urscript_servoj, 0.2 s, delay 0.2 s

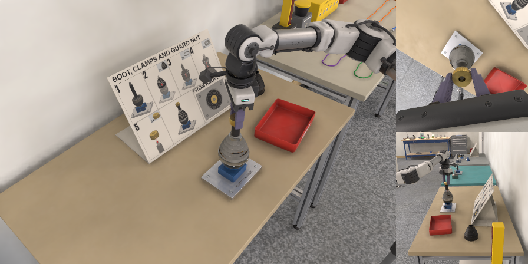R joints 55 98 -79 92 -81 100 -162, 772 -77 1072, 0 0 -100, 35 -94 0, 37. Torso joints 688. Base. Camera 722 601 1674, 16 -70 -69, -98 -21 -2
servoj([0.9547, 1.7167, -1.3856, 1.6023, -1.4198, 1.7473, -2.8285])
rq_move(169)
set_torso([0.688])
set_base([0.000, 0.000, 0.0000])

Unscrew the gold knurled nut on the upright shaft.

servoj([0.9552, 1.7164, -1.3865, 1.6036, -1.4193, 1.7472, -2.8239])
rq_move(142)
set_base([0.000, 0.000, -0.0001])
